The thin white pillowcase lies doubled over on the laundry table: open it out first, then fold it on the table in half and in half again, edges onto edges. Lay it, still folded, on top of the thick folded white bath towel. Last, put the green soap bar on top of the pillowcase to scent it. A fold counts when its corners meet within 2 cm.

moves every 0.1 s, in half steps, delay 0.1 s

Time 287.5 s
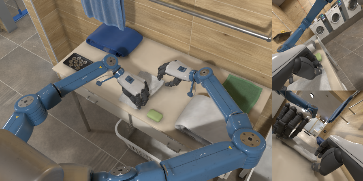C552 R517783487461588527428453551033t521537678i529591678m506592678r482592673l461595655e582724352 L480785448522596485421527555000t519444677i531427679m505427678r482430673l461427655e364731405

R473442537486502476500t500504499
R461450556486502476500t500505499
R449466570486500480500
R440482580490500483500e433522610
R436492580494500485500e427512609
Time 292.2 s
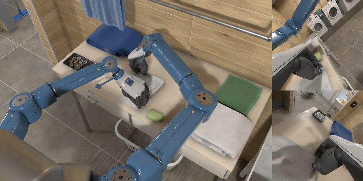C552 R483789508514598490420517557028t521542677i529591678m506592678r482592673l461595655e548726401 L480785448523597496421521558000t520444677i531427679m505427678r482430673l461427655e358729406

R498496497
hold
Ri501501501
hold
hold
hold
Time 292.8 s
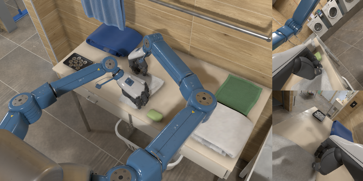C552 R483789508514598490420517557028t521542677i530591678m506592678r482592673l461595655e548726401 L480785448523597496421521558000t520444677i531427679m505427678r482430673l461427655e358729406

Rt500501500i500499500r500499500l500499500
R502498496505498504500t500504500i500495500m500497500r500495500l500495500
R505500492511498514500t500505500i500494500m500496500r500494500l500494500
R508500490513498518500t500505500i500494500m500496500r500494500l500494500
R508502490510500513500t500505500i500494500m500496500r500494500l500494500
R505502492504500507500t500505500i500494500m500496501r500494500l500494500
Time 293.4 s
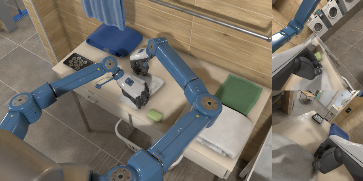C552 R484789508505600498418505557016t521548677i530583679m506587678r482584673l460587655e554729395 L480785448523597496421520558000t520444677i531427679m505427678r482430673l461427655e358729406

R503502493t500505500i500493500m500496501r500494500l501494500
R504504495t500505500i500493500m500495500r500494500l501494500
R506504494t500506499i500493499m500494499r500494500l500494500
R506502494t500506500i500492499m500494500r500494500l500494500
R506502494t500505500m500495500r500494500l500494500
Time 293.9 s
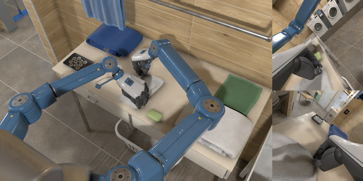C552 R485789507503600498418504557001t521555677i531575679m506579678r482575673l461577655e556729393 L480785448523597496421521558000t520444677i531427679m505427678r482430673l461427655e358729406

Rt500505500i499494499m500495500l500495500
R501502495t500507499m500494499
R500502496t500502499m500494499
Rm500494499
Rt501510497i499491497m500498499
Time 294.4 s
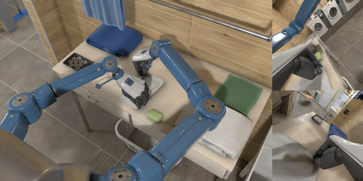C552 R486789506503600498418504557000t521555677i530574679m506573678r482571673l461573655e556729393 L480785448523597496421521558000t520444677i531427679m505427678r482430673l461427655e358729406

Rt502522493i499486495m500497497
Rt504532488i498481493m500495496
R498500497t504532487i498480492m500494496
hold
hold
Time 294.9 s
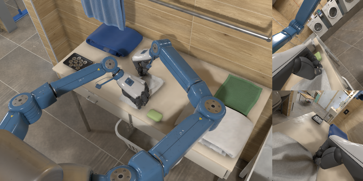C552 R486789506503600498418504557000t520561676i532568677m505573677r482571673l461573655e556729393 L480785448523597496421521558000t520444677i531427679m505427678r482430673l461427655e358729406

Rm501493497
hold
R498494497i496486494
R500488496
R501484495t506527489
R504480495499502498500
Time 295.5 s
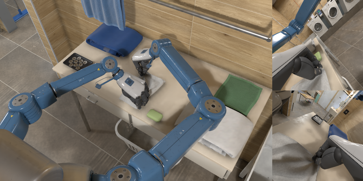C552 R486788506503600498418504557000t517561676i530569677m505574678r482571673l461573655e556729393 L480785448523597496421521558000t520444677i531427679m505427678r482430673l461427655e358729406

R506476494499504498500
R506476494498504497500
R508478493497504495500
R508480493495504496500
R506484494496504498500
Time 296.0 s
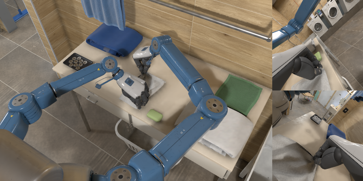C552 R489783505506600495420508560000t517562676i530569677m505574678r482571673l461573655e557726393 L480785448523597496421521558000t520444677i531427679m505427678r482430673l461427655e358729406

hold
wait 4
R498496497
R498494497
hold
hold
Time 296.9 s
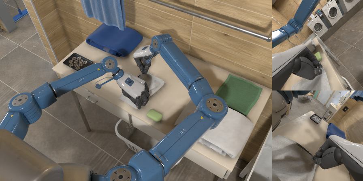C552 R489781505507600495421508560000t517562676i530569677m505574678r482571673l461573655e557726393 L480785448523597496421521558000t520444677i531427679m505427678r482430673l461427655e358729406

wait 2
R504496495500502500500
R512494493500506500500
R518492494502508499500
R518490494502508499500
R515490494500508500500
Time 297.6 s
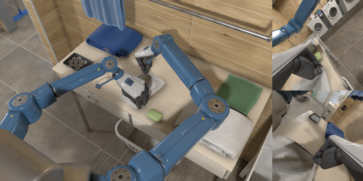C552 R492781504507600495423508564000t517562676i530569677m505574678r482571673l461573655e559725390 L480785448523597496421521558000t520444677i531427679m505427678r482430673l461427655e358729406

R513492495500506500500
R509496495499504498500
hold
hold
hold
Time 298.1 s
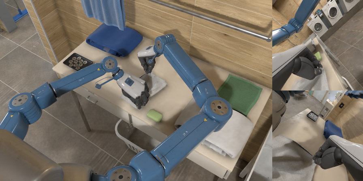C552 R495780503507600494426509567000t517562676i530569677m505574678r482571673l461573655e560725389 L480785448523597496421521558000t520444677i531427679m505427678r482430673l461427655e358729406

R499496498
hold
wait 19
R499488494
R499480491501502502500
R501478490
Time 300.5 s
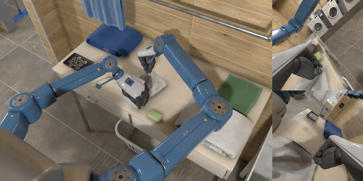C552 R495778503506600494426509567000t517562676i530569677m505574678r482571673l461573655e561724388 L480785448523597496421521558000t520444677i531427679m505427678r482430673l461427655e358729406

R502480487500502500500
R503480489500504500500
R506480487500506500500
R508484486
R506486487500504500500
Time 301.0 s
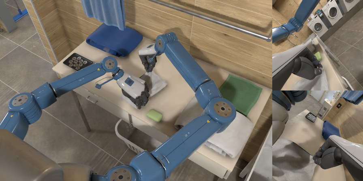C552 R497774500506600494429508570000t517562676i530569677m505574678r482571673l461573655e564723386 L480785448523597496421521558000t520444677i531427679m505427678r482430673l461427655e358729406

R503490493
R500494496
R498496497
hold
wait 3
R500506500
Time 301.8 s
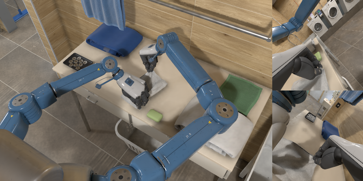C552 R497773499506600494430508571000t517562676i530569677m505574678r482571673l461573655e564722385 L480785448523597496421521558000t520444677i531427679m505427678r482430673l461427655e358729406

R504518502e493502509
R504524502499500498500
R504522502
R500520504
R500522504503500501500
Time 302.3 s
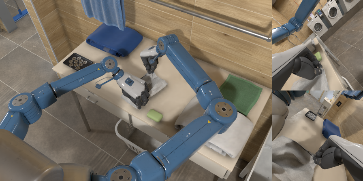C552 R499779500506600493430509571000t517562676i530569677m505574678r482571673l461573655e563723386 L480785448523597496421521558000t520444677i531427679m505427678r482430673l461427655e358729406

R498522504
R498522504503500501500
R496518505504500502500
R495518503505500504500
hold
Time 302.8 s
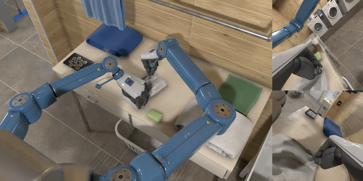C552 R498785503505600495429507571000t517562676i530569677m505574678r482571673l461573655e563726385 L480785448523597496421521558000t520444677i531427679m505427678r482430673l461427655e358729406

R499500498
hold
hold
R495494499
R489492502
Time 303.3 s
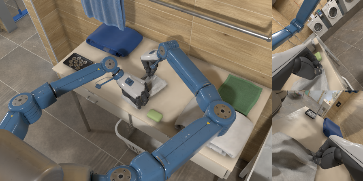C552 R498786503504600497429505571000t517562676i530569677m505574678r482571673l461573655e563726385 L480785448523597496421521558000t520444677i531427679m505427678r482430673l461427655e358729406

R488490503
R491490501
R495492499
hold
hold
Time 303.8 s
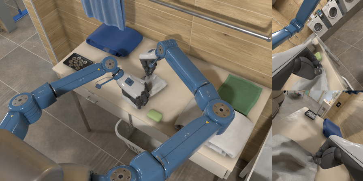C552 R496785504504600497429505571000t517562676i530569677m505574678r482571673l461573655e562726386 L480785448523597496421521558000t520444677i531427679m505427678r482430673l461427655e358729406

hold
R497498499t507523491i499489496m501495497r500502500l500502500
R496498500t505504497i500503500m501505499r500510500l499510500
R494496501t504485501i501517501m501512499r500519500l499520500
R492494502t504479501i500517499m500518500r501516500l500517500
R489492502t504480502i501520500r501510499
R489492502t500488501i499513500m500509501r500508500l501508500
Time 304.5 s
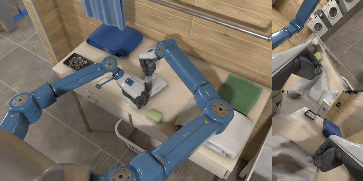C552 R495785505504600496429505571019t521546676i530584678m506589678r482588673l460591655e561726388 L480785448523597496421521558000t520444677i531427679m505427678r482430673l461427655e358729406

R490492503
R490488503t500498500
R490478503i500501500r500501500
R494468506
R503458517503494505500
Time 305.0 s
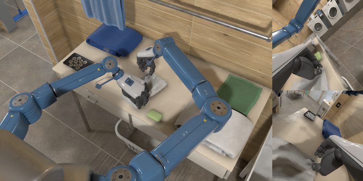C552 R493782506504600497429505571034t521539677i530594678m506594678r482595673l461598655e560725390 L480785448523597496421521558000t520444677i531427679m505427678r482430673l461427655e358729406

R512454528507488508500
R520462537508486509500
R524474539509484511500
R523486535507488508500e475502524
R516492527505494504500
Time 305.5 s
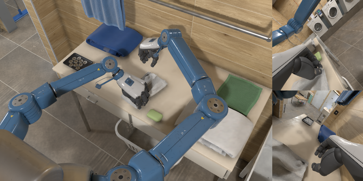C552 R497773516496600502421495562034t521539677i530594678m506594678r482595673l461598655e556725394 L480785448523597496421520558000t520444677i531427679m505427678r482430673l461427655e358729406

R506492515
hold
hold
hold
R501502478
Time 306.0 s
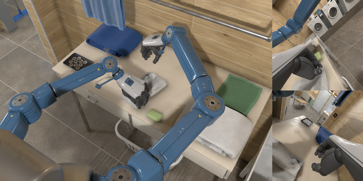C552 R499772519495600504421493560034t521539677i530594678m506594678r482595673l461598655e554725395 L480785448523597496421521558000t520444677i531427679m505427678r482430673l461427655e358729406

R504508460499504498500
R507510445499506498500
R507510438499504498500
R506516436499504498500
R504522440497504499500
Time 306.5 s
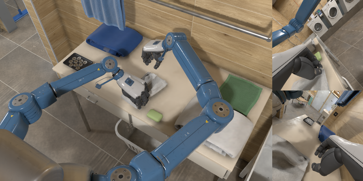C552 R501776507497600504423495563034t521539677i530594678m506594678r482595673l461598655e565725383 L480785448523597496421521558000t520444677i531427679m505427678r482430673l461427655e358729406

R503532454497502499500
R501540474
R499540487e498508501
R499528494
R500510496
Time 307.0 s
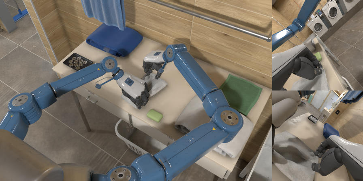C552 R501786499497600503424496564034t521539677i530594678m506594678r482595673l461598655e569726378 L480785448523597496421521558000t520444677i531427679m505427678r482430673l461427655e358729406

hold
hold
hold
hold
R496498498
R496502498
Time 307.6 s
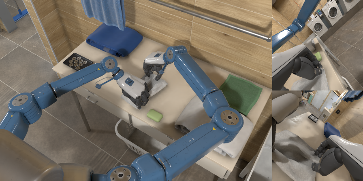C552 R501787498497600503424496564034t521539677i530594678m506594678r482595673l461598655e569727378 L480785448523597496421521558000t520444677i531427679m505427678r482430673l461427655e358729406

R498506497499502498500
R498506497
R498504497
R498504497
R499504498
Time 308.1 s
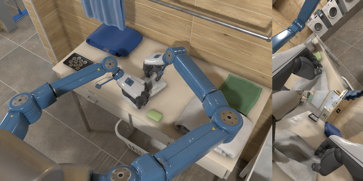C552 R501789498498600502424497565034t521539677i530594678m506594678r482595673l461598655e569727378 L480785448523597496421521558000t520444677i531427679m505427678r482430673l461427655e358729406

hold
R498496497
hold
Rm499500500
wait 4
Rm501500500
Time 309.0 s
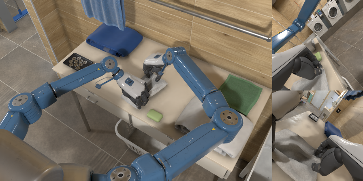C552 R501789498498600502424497565034t521539677i530594678m506594678r482595673l461598655e569727378 L480785448523597496421521558000t520444677i531427679m505427678r482430673l461427655e358729406

Rt499500500
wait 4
R496498500m500501500
R494498501t500496500i500504500m500505500r500504500l500504500
R492498502t500491500i500507500m500509500r500507500l500507500
R492498502t501489500i500508500m500510500r500508500l500508500
R494498501t501490500m500505500
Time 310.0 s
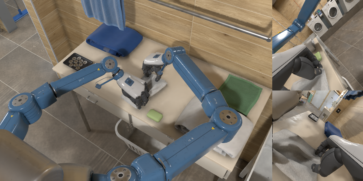C552 R500789499498600502424497565048t521532676i530600678m506602678r482601673l461604655e568728379 L480785448523597496421521558000t520444677i531427679m505427678r482430673l461427655e358729406

R496498500t501492500
R496498500r500501500
hold
Rt500499500
Ri500498500r500499500
Rt500505500i500496499m500499500r500496500l500496500
Rt500509499i500495499m500498499r500494500l500494500
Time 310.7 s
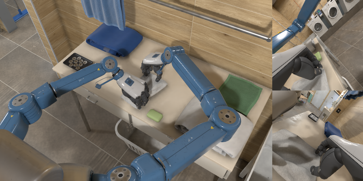C552 R499789500498600502424497565055t521526676i530602678m506603678r482603673l461606655e567728380 L480785448523597496421521558000t520444677i531427679m505427678r482430673l461427655e358729406

Rt500509499i500496499r500495500
Rm500498500r500496500l500496500
Rt500501500i500499500r500497500l500497500
Rt500498501
Rr500498500l500498500
Rm500499500r500498500
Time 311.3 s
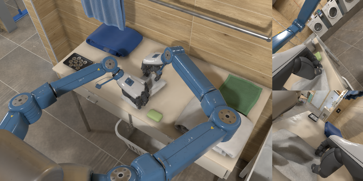C552 R499789500498600502424497565044t521533676i530597677m506600678r482594673l461598655e567728379 L480785448523597496421521558000t520444677i531427679m505427678r482430673l461427655e358729406

Rl500498500
Rm500499500
R497498499t500498500i500501500m499500500r500502500l500501500
R496498500t500496500i500505500m500503500r500508500l500508500
R496498500t500494501i500509501m500506501r500512500l500512500
R496496500r500510500l500511499
R496494498t500495500m500504500
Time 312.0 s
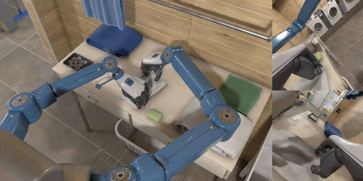C552 R499789500498600502424497565054t521529677i530605678m506605678r482605673l461608655e567728380 L480785448523597496421521558000t520444677i531427679m505427678r482430673l461427655e358729406

R498490497t500496500r500502500l500502500
R499478498
R497466499t500499500
R497454511501498502500t500501500
R501444525504494502500
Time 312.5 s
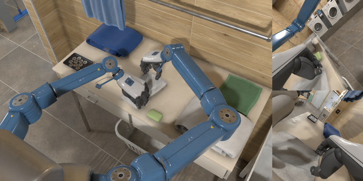C552 R499783502497600502424496565059t521526677i530606678m506607678r482607673l461610655e566727381 L480785448523597496421521558000t520444677i531427679m505427678r482430673l461427655e358729406

R503448545505492504500
R503458559502492503500
R504470561501494502500
R505478551e455494550
R505486527
